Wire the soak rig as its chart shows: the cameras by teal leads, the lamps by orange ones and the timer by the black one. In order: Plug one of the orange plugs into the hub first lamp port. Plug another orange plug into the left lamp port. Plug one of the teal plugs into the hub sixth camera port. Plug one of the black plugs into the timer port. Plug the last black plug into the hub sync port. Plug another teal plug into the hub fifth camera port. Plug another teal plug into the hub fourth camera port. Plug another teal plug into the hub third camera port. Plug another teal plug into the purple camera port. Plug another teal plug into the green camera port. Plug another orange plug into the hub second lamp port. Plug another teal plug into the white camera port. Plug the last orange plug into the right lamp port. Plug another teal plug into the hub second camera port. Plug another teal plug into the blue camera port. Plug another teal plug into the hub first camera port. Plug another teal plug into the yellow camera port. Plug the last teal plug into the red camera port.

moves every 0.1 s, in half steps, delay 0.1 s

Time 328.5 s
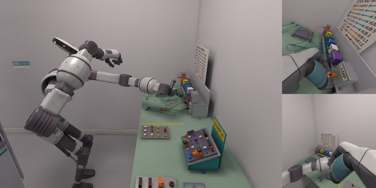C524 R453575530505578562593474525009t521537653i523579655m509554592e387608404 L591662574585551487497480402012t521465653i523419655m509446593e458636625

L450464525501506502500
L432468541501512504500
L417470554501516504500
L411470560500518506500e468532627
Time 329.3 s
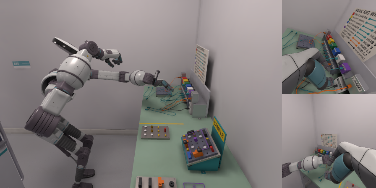C524 R453574530505578563593474525009t521537653i523579655m509554592e387608404 L561648591579554473480481404012t521466653i523419655m509446593e449640665

L416466568501518504500e446488611
L415464570501518504500e442484610
L415466570500520506500e435486605
L418466570500520506500e430484602
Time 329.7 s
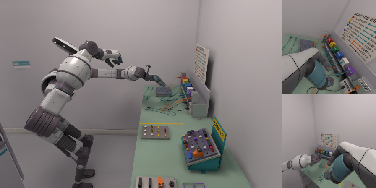C524 R453575530505578562593474525009t521537653i523579655m509554592e387608404 L543641604574556464469481407012t521466653i523419655m509446593e438639687

L419464571501520504500e426480597
L419466571502522506500e420478597
L419464571502522506500e413472595
L419466571502522506500
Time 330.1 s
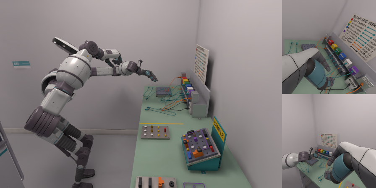C524 R453575530505578562593474525009t521537653i523579655m509554592e387608404 L527634618567559455457481412012t521466653i523419655m509446593e423635707

L416466571505522506500
L416468571505522506500
L416468568505520506500e392464577
L416470568505520506500e386460571
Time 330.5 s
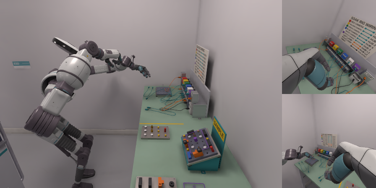C524 R453575530505578562593474525009t521537653i523579655m509554592e387608404 L509628631558562448446482418012t521466653i523419655m509446593e404630724

L413468568507522505500e378458565
L412470567507522505500e373462559
L412470567508522503500e368458550
L412472564510522505500e364454542
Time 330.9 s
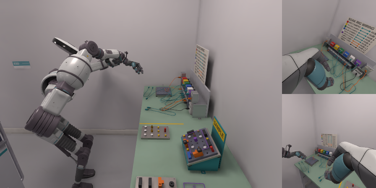C524 R453575530505578562593474525009t521537653i523579655m509554592e387608404 L491622644549566444435484425012t521466653i523419655m509446593e380622736

L411472562510522505500e362456534
L410474564510522505500e355456526
L408476562508522503500e353458515
L411472562510522502500
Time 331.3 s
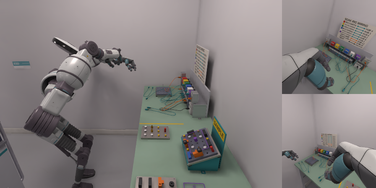C524 R453575530505578562593474525009t521537653i523579655m509554592e387608404 L473617656539572442425488435012t521466653i523419655m509446593e352613743

L410478561510522502500
L407476561511522501500
L407478561511522501500e353466478
L407480561511520501500
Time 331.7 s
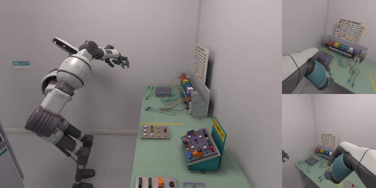C524 R453575530505578562593474525009t521537653i523579655m509554592e387608404 L453613668530576443417492445012t521466653i523419655m509446593e322604742

L407482561510520502500
L407486561511522501500
L407486561511522501500e387500456
L410490558511522501500e402514458
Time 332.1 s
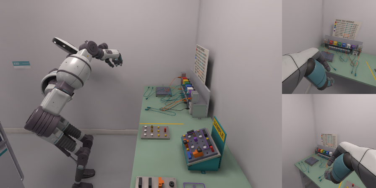C524 R453575530505578562593474525009t521537653i523579655m509554592e387608404 L434610680522581446410496457012t521466653i523419655m509446593e295599734

L423492549508518501500
L445498538506514500500
L470500521
L491500508
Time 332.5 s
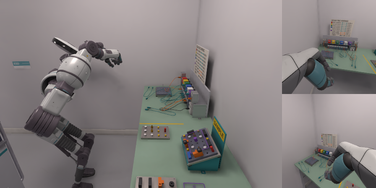C524 R453574530505578562593474525009t521537653i523579655m509554592e387608404 L419609689517584448406498467012t521466653i523419655m509446593e279602726

hold
hold
hold
B502501497
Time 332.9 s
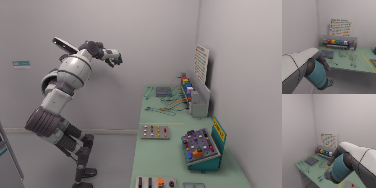C524 R453575530505578562593474525009t521537653i523579655m509554592e387608404 L419609689516584448405498467012t521466653i523419655m509446593e278602726

B509503489
B519506477
B529509463
B539511451
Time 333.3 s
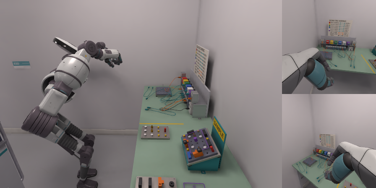C524 R454574526508578562594474521009t521537653i523579655m509554592e386608404 L427608687514584448404498471012t521466653i523419655m509446593e286602728

B547513441
B554514432
B559515425
B564515420
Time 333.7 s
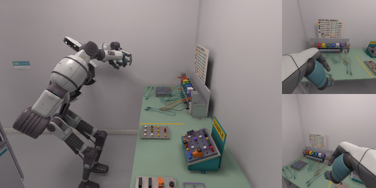C524 R465574512518578560596474504009t521537653i523579655m509554592e377608403 L466609674505584446401498488012t521466653i523419655m509446593e329602739

B566516418
B566516418
B564516420
B560515424
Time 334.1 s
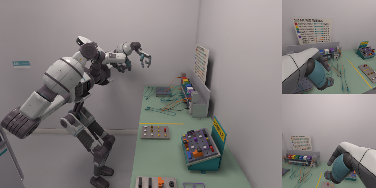C524 R476575489531578554595474482009t521537653i523579655m509554592e363608403 L514609647492584446401498511012t521466653i523419655m509446593e394602741

B555514429
B549513437
B542511447
B533509459
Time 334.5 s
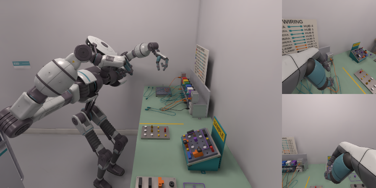C524 R479575468541578547590474464009t521537653i523579655m509554592e351608406 L546609616481584449405497530012t521466653i523419655m509446593e450602731

B523507471
B512504484
hold
hold
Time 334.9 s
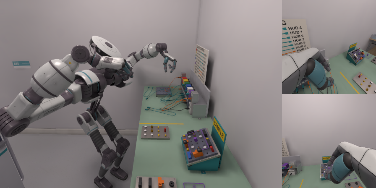C524 R480575460544578544587475458009t521537653i523579655m509554592e347608408 L558609602478584451407497537012t521466653i523419655m509446593e474602723

hold
hold
hold
L496494495493504501500 B500500500
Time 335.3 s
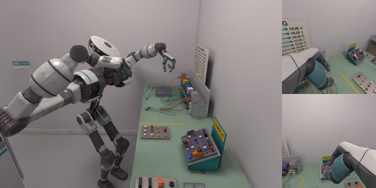C524 R478574461544578544587474458009t521537653i523579655m509554592e346608408 L556609603478584450407498537012t521466653i523419655m509446593e473602723

L483486493483508499500
L472482490475512498500
L464484486467516499500
L466492482463516500500
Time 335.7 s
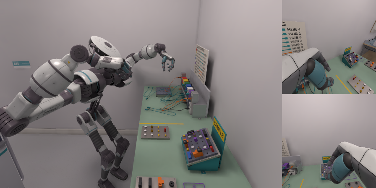C524 R478574461544578544587474458009t521537653i523579655m509554592e346608408 L552606601476578442410504543012t521466653i523419655m509446593e471606724

L467502481463516500500
L464512481464518502500
L464518481464518505500
L464528481464520505500
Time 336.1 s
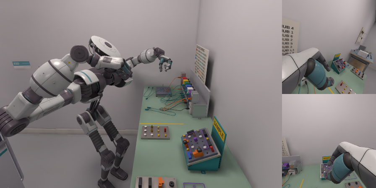C524 R478575461544578544587474458009t521537653i523579655m509554592e346608408 L545606596468561428415516551012t521466653i523419655m509446593e465617725

L464540481469524504500
L467552481473528505500
L470562481478532506500e522566486
L473572484485536508500
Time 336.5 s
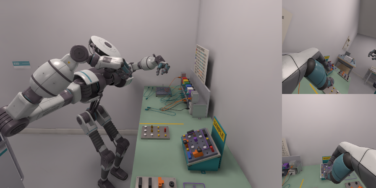C524 R478574461544578544587474458009t521537653i523579655m509554592e346608408 L537614592453544423424525560012t521466653i523419655m509446593e463631723

L475576487492538507500
L479578489501540504500
L482576492507540502500
L486576493510540499500e573484489
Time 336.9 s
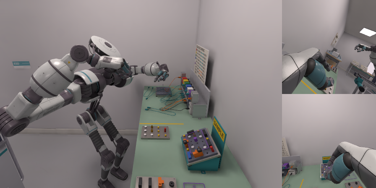C524 R478574461544578544587474458009t521537653i523579655m509554592e347608408 L531629590433539436442526577012t521466653i523419655m509446593e471638721

L489574494511538498500e576480486
L490574495514538495500e579474484
L490572495515538492500
L492570497515536492500
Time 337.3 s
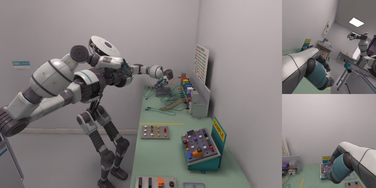C524 R478574461544578544587474458009t521537653i523579655m509554592e347608408 L528644590420543459465520591012t521466653i523419655m509446593e486634719

L492570497515536490500
L490568498514536488500
L492568497514536488500e582468466
L492568497514536488500
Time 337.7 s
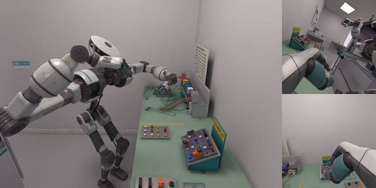C524 R478575461544578544587474458009t521537653i523579655m509554592e346608408 L526659591416551485490513599012t521466653i523419655m509446593e502626714

L492568497512536487500
L490568498511536485500
L489570496510536484500
L487570498508536482500
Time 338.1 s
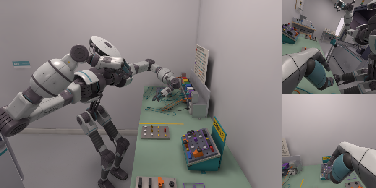C524 R478574461544578544587474458009t521537653i523579655m509554592e346608408 L524673591420559510516505599012t521466653i523419655m509446593e518620706

L489570499507536483500
L490562498505532488500
L492552497504524489500
L495538497503516492500
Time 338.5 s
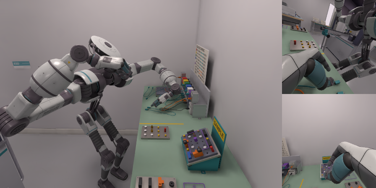C524 R478575461544578544587474458009t521537653i523579655m509554592e346608408 L522687592430565531539498592012t521466653i523419655m509446593e532615696

L496526501500512494500
L497512500
L498504501
L500500500
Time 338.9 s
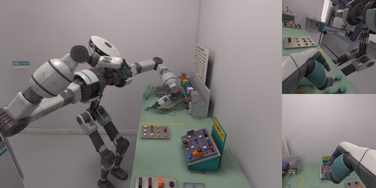C524 R478575461544578544587474458009t521537653i523579655m509554592e346608408 L522692592434567536545496589012t521466653i523419655m509446593e537614691

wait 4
L499500498
hold
hold
hold
L478506514500490500500
L456514528500478500500
